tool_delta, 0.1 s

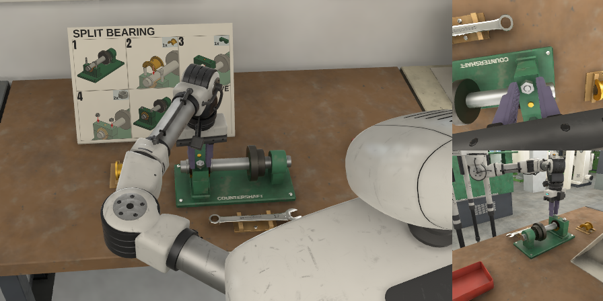R -33 907 933, 0 100 0, -98 0 -18, 26. Camera 1908, 2 68 73, 100 -3 0

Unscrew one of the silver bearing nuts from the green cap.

R500500500500500500474
